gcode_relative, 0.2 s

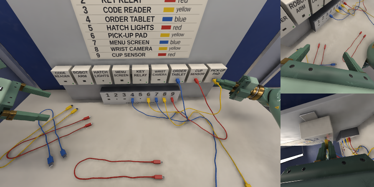R 553 -404 185, 53 85 0, 0 1 -100, 9. L 424 316 216, 29 -57 -77, -89 -45 0, 110. Base. Head -3 44. Camera 171 -4 499, 72 -4 -70, -5 -100 0

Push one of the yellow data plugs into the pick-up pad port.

T1 G91 G1 X1.5 Y-0.1 Z0.1 A0.0 B0.0 C0.0 S0.0
